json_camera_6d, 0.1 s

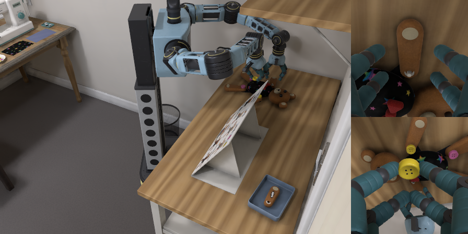R 389 -198 1500, 26 57 78, -71 -43 56, 17, tips 19 -17 130, 19 16 130, -19 6 127, -19 -6 126. L 537 -226 1717, 5 76 64, 94 19 -29, 53, tips 19 35 131, 19 -35 131, -19 -34 131, -19 34 131. Base. Camera 1032, -5 -76 -65
{"right": {"position": [0.389, -0.198, 1.500], "rotation": [-0.652, 0.700, -0.291, -0.711, -0.431, 0.556], "gripper": 0.017, "thumb": [0.019, -0.017, 0.130], "index": [0.019, 0.016, 0.130], "middle": [-0.019, 0.006, 0.127], "ring": [-0.019, -0.006, 0.126]}, "left": {"position": [0.537, -0.226, 1.717], "rotation": [0.345, -0.617, 0.707, 0.937, 0.186, -0.295], "gripper": 0.053, "thumb": [0.019, 0.035, 0.131], "index": [0.019, -0.035, 0.131], "middle": [-0.019, -0.034, 0.131], "ring": [-0.019, 0.034, 0.131]}, "base": [0.000, 0.000, 0.000]}

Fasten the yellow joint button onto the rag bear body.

{"right": {"position": [0.397, -0.199, 1.502], "rotation": [-0.652, 0.701, -0.291, -0.711, -0.431, 0.556], "gripper": 0.002, "thumb": [0.018, -0.004, 0.125], "index": [0.021, -0.005, 0.121], "middle": [-0.019, -0.003, 0.123], "ring": [-0.019, 0.003, 0.122]}, "left": {"position": [0.524, -0.241, 1.706], "rotation": [0.332, -0.631, 0.701, 0.938, 0.146, -0.313], "gripper": 0.053, "thumb": [0.019, 0.035, 0.131], "index": [0.019, -0.036, 0.131], "middle": [-0.019, -0.035, 0.131], "ring": [-0.019, 0.034, 0.131]}, "base": [0.000, 0.000, 0.000]}
